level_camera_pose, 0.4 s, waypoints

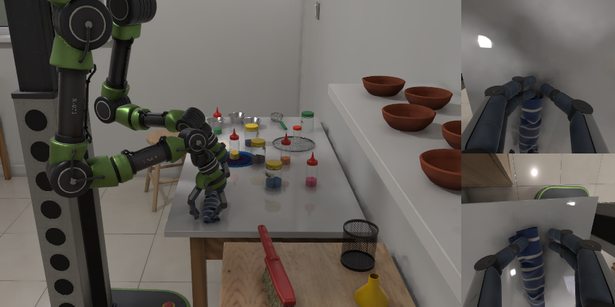R -85 705 1277, -19 98 0, -98 -19 -1, 31, tips 0 -24 145, 12 23 147, -12 23 147. L -63 705 1482, 0 100 0, 100 0 1, 6, tips 0 12 145, 12 -11 146, -12 -11 146. Base. Camera 728, 0 37 93, 100 1 0
R479676569481598500402481499031t500500500i500500500m500500500 L484676621500600500600500501006t500500500i500500500m500500500 B500500500

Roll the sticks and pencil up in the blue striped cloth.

R479677569480598500402480499034t500497501 L484678621500600501600500501010t500502501i500499501m500499500
